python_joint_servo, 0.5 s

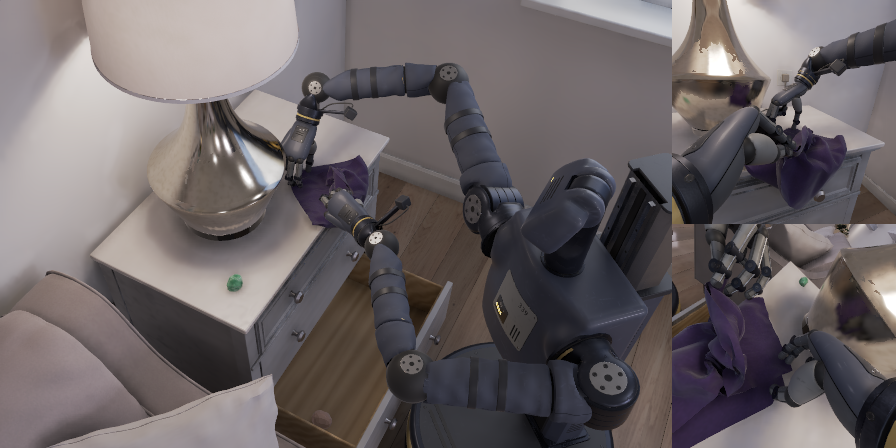R joints 18 109 -30 81 -34 68 106, 406 -569 760, 1 1 -100, 70 72 1, 42, tips 15 19 124, 23 76 125, 6 76 126, -10 40 66, -22 39 59. L joints 84 -21 -92 81 20 -27 108, 334 -432 796, -24 -76 -61, -66 58 -47, 0, tips 13 -42 126, 25 -47 125, 6 -52 128, -12 -74 122, -22 -42 51. Torso joints 392. Camera 692 661 2007, -19 -63 -75, -96 28 1
right.servo_j([0.311, 1.904, -0.530, 1.412, -0.589, 1.190, 1.850])
right.gripper.move(0.042)
right.move_thumb(0.015, 0.019, 0.124)
right.move_index(0.023, 0.076, 0.125)
right.move_middle(0.006, 0.076, 0.126)
right.move_ring(-0.010, 0.040, 0.066)
right.move_little(-0.022, 0.039, 0.059)
left.servo_j([1.468, -0.368, -1.601, 1.418, 0.349, -0.471, 1.889])
left.gripper.move(0.000)
left.move_thumb(0.013, -0.042, 0.126)
left.move_index(0.025, -0.047, 0.125)
left.move_middle(0.006, -0.052, 0.128)
left.move_ring(-0.012, -0.074, 0.122)
left.move_little(-0.022, -0.042, 0.051)
torso.move(0.392)

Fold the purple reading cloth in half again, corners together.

right.servo_j([0.318, 1.898, -0.547, 1.415, -0.583, 1.181, 1.841])
right.move_thumb(0.015, 0.019, 0.125)
right.move_index(0.024, 0.075, 0.125)
right.move_little(-0.021, 0.039, 0.059)
left.move_thumb(0.020, -0.080, 0.106)
left.move_index(0.018, -0.031, 0.116)
left.move_middle(0.004, -0.030, 0.114)
left.move_little(-0.021, -0.041, 0.051)
